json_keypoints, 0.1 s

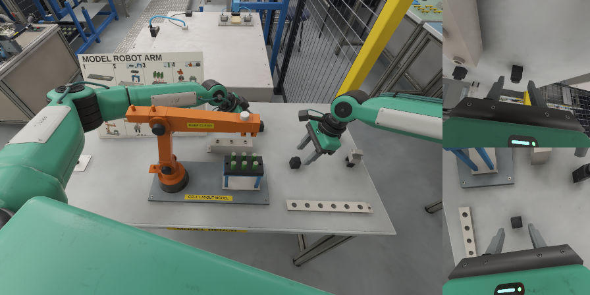R 590 -120 71, -9 24 -97, 93 36 0, 52. L 707 75 57, 31 -63 -71, 90 44 0, 52. Base. Head 17 52. Camera 128 22 621, 59 18 -79, 29 -96 0
{"right": {"points": [601.4, -149.6, 186.8, 556.5, -133.6, 70.9, 623.9, -107.4, 71.0]}, "left": {"points": [669.8, 150.8, 142.8, 739.5, 91.1, 57.6, 674.9, 59.4, 57.3]}, "base": [0.0, 0.0, 0.000], "head": [0.296, 0.906]}

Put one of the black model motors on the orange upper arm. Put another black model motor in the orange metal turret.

{"right": {"points": [600.4, -145.4, 175.0, 555.5, -129.3, 59.1, 623.0, -103.1, 59.2]}, "left": {"points": [674.0, 145.1, 133.1, 743.3, 84.0, 48.5, 678.4, 52.9, 48.4]}, "head": [0.294, 0.906]}
